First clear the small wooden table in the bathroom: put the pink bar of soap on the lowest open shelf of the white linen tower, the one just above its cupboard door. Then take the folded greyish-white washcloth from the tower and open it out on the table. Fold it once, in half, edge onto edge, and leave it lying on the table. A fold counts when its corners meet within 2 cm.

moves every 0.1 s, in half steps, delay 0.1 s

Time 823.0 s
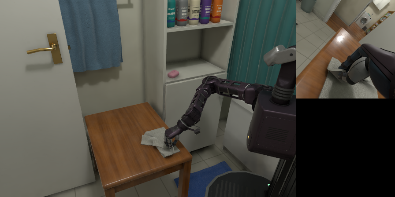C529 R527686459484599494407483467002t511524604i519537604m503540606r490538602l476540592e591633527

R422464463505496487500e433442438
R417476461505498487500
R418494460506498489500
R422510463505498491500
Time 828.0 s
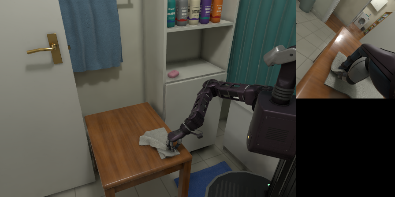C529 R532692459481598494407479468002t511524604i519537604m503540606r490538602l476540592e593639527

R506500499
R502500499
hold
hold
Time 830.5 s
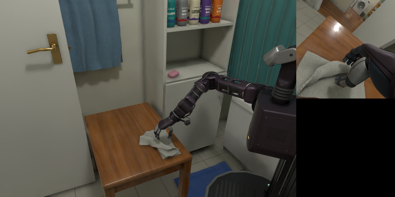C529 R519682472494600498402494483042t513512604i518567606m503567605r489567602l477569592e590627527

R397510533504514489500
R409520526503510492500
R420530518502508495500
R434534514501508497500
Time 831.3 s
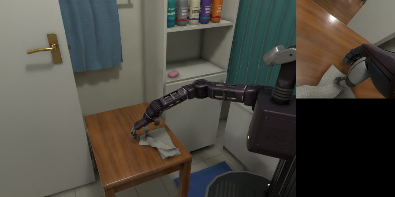C529 R490689480504600499400504494042t513512604i518567606m503567605r489567602l477569592e573630508

hold
hold
R501510497
R499526498
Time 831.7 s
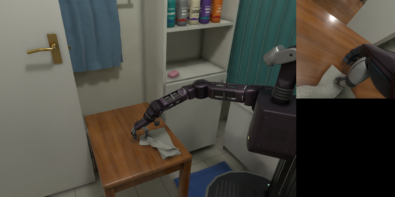C529 R491690480504600500400504494042t513512604i518567606m503567605r489567602l477569592e573630507

R499538498503502501500
R499538498
R499530498
hold
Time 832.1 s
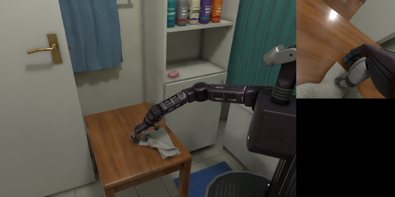C529 R490696480504600500400504495043t513512604i518567606m503567605r489567602l477569592e572634506

R502504499t500501500
hold
Rt500502500
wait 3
Rt500505500i500495500m500495500r500495500l500495500
hold
Rt500505500i500495500m500495500r500495500l500495500
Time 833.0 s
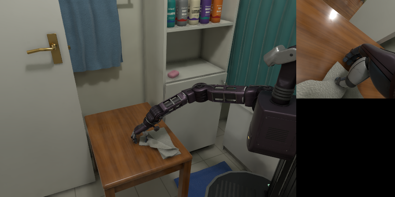C529 R490696480503600500400503495040t513512604i518565606m503564605r489565602l477566592e572634506

Rt500505500i500494500m500495500r500495500l500495500
Ri500494500m500495500r500495500l500495500
Rt500501500i500494500m500495500r500495500l500495500
Ri500494500m500495500r500495500l500495500
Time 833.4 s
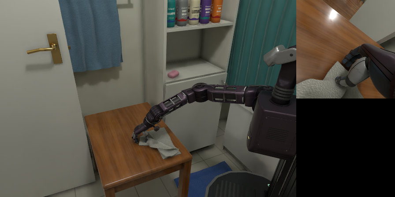C529 R490696480503600500400503495033t513513605i518560606m503559605r490559602l477560592e572634506

Ri500494500m500495500r500495500l500495500
Ri500493500m500495500r500495500l500495500
Ri500493499m500495500r500495500l500495500
Ri500493499m500495500r500495500l500494500
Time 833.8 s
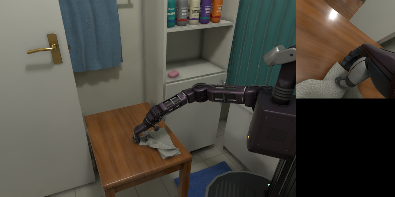C529 R490696480503600500400503495027t513513604i518553606m503553605r490553602l476554592e572634506

Rt500501500i500493500m500495500r500495500l500494500
Ri500495500m500495500r500494500l501494500
Ri500493499m500494500r500494500l501494500
Rt500501500i500492498m500494500r500494500l500494500
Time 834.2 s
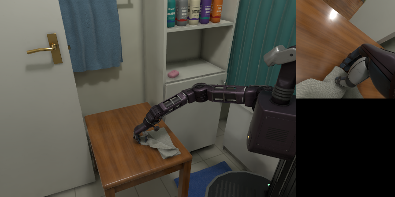C529 R490696480503600501400503495021t513512604i518546606m503546606r489546603l477546592e572634505

Rm500494499r500494500l500495500
Rt500507500i499498499m500499499
Rt500513499i499496499m501498499
Rt501517498i499495498m501496499
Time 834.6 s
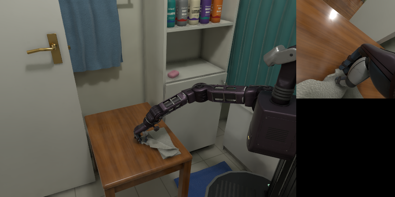C529 R490696480503600501400504495016t513512605i518540605m503541605r489540603l476541592e572634505

Rt501519496i499493497m501494498
Rt501516497
hold
hold
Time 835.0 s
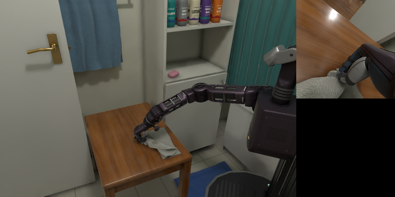C529 R490696480503600501400504495005t514521604i516535603m504541606r489539603l477540592e572634506

Rt499514497m500493498
hold
Rm500493497
hold
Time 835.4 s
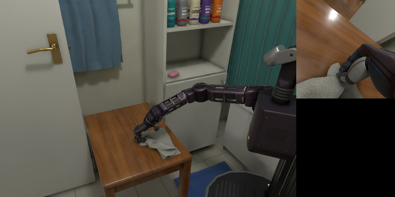C529 R490696480503600501400503495003t515522605i516535603m503540606r489539603l477540592e572634506

R500500500t499514497
R506484504499496503500
R517462512500492509500
R529446526499488513500
R541444538498484514500t499513496
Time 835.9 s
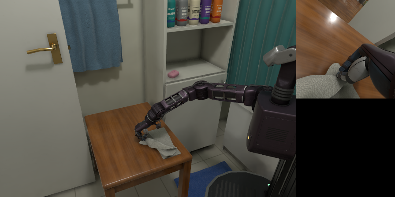C529 R493690482498600501400498491002t514524605i516536603m502542607r489539603l477540592e576631512

R551456549496480515500
R558472555496478515500
R561488558496478515500
R561500558496478515500
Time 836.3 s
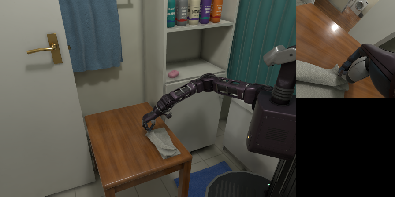C529 R502684491489599498403489479000t514528604i516535603m503539606r489539603l477540592e586628524

R554510552495478513500
R546516543496480511500e552486533
R531514530499488507500e528470518
Re512474508
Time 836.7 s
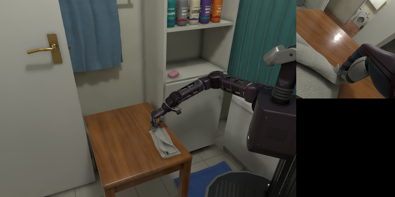C529 R512686501481598493408480466000t514528603i516536603m503539606r489539603l477540592e600629534

hold
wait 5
R501498497
hold
hold
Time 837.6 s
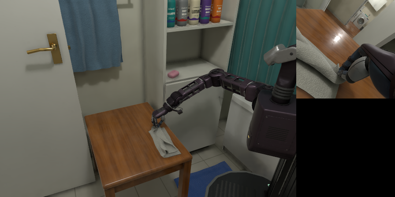C529 R513687502480598493409479465000t514528603i516536603m503539606r489539603l477540592e601626535

R499496498501498502500
R497490497505496506500
R492484497510496513500
R490480493516494515500
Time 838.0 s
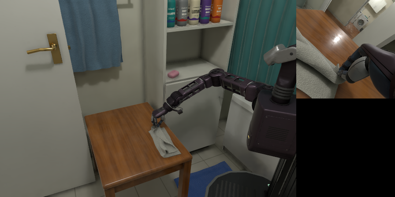C529 R512686502478597495410477463000t514528603i516536603m503539606r489539603l477540592e601625535

R489478494516494517500
R489478494516494517500
R489478494516494517500e501500502
R489480494516492517500
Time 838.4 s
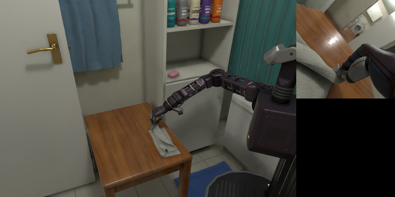C529 R509682502467594504414472457000t514528603i516536603m503539606r489539603l477540592e602626535

R489482494515490518500
R489482496512488517500
R492488497511484515500e495482498
R492490497510482513500e492472497
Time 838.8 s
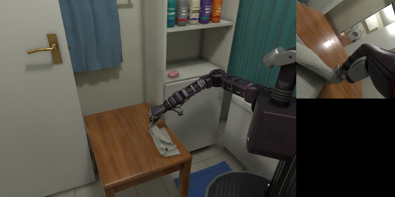C529 R507678501456589510421467448000t514529603i516536603m503539606r489539603l477540592e602627535

R492490497510482513500e493478499
R493492499510484513500e497488497
R493490499510482513500e494486496
R493490499509482511500
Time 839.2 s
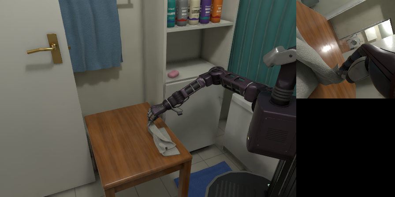C529 R505676501447584510431464437000t515529603i516536603m503539606r489539603l477540592e600622534

R495492498507480510500
R497494499503478507500
R500496500502478504500
R501496502502478504500
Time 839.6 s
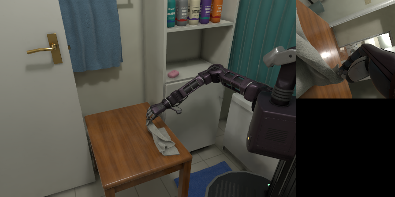C529 R503675501441580505443463426000t515529603i516536603m503539606r489539603l477540592e598618533

R501498502500476504500
R503498503499476503500
R503498501499476503500
R503496501501476502500
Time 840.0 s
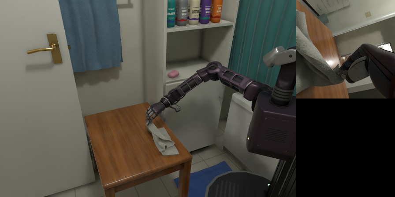C529 R504675501439579495457462418000t515529603i516536603m503539606r489539603l477540592e595614531

R501498502501476502500
R501498502501476502500
R500498500499478503500
R500498500499480503500
